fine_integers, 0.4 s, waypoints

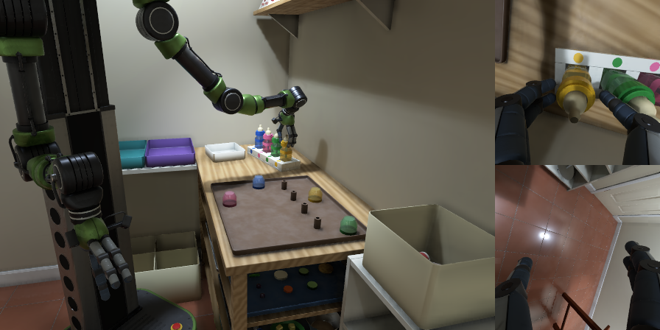R 471 -319 907, 66 -17 -73, 71 -18 68, 126, tips 0 -75 146, 12 74 147, -12 74 147. L 301 788 929, 0 0 -100, -88 48 0, 61, tips 0 40 145, 12 -38 147, -12 -38 147. Base. Camera 994 -642 1350, -51 80 -32, 84 54 0
47101,-31938,90740,19631,15220,5939,12610,0,-7487,14558,1151,7368,14672,-1151,7368,14672,30122,78793,92884,-16077,26953,21,6100,0,3980,14511,1152,-3829,14660,-1151,-3830,14678,0,0,0

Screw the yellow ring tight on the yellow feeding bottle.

47111,-31946,90735,19629,15219,5937,12610,0,-7483,14560,1152,7360,14675,-1151,7360,14675,30138,78778,92901,-22094,22414,83,6162,0,4008,14513,1152,-3844,14654,-1152,-3866,14681,4,-10,-5
